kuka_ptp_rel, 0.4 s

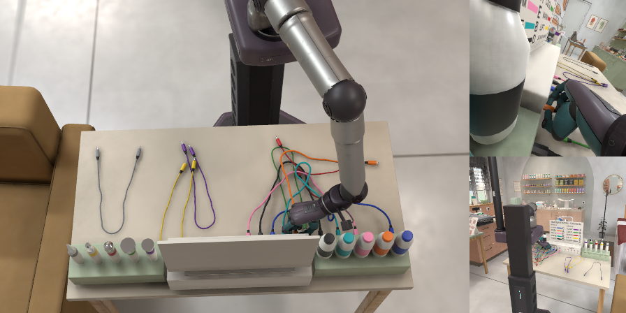R joints -13 91 4 72 107 -61 6, 546 -39 831, 29 -29 -91, -23 -95 22, 1, tips 15 35 106, 18 57 108, 6 45 63, -10 43 56, -23 41 51. Torso joints 914. Base. Camera 1097 -319 2581, -44 8 -90, 22 98 -1

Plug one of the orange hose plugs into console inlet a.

PTP_REL {A1 0.13, A2 0.21, A3 0.04, A4 -0.52, A5 0.02, A6 -0.08, A7 -0.37}
GRIP(0.5)
